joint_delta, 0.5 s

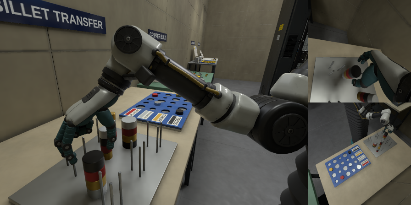R joints 30 -9 91 12 -90 -31, 559 -114 123, -1 0 -100, 80 60 -1, 62, tips 15 8 124, 24 85 125, 6 85 125, -10 40 66, -22 39 59. Torso joints 457. Base. Camera 406 158 339, 7 -94 -34, -100 -8 3

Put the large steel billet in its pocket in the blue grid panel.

R500502498502502499500t500499500i500500500m500500500r500500500l500500500 B500500500
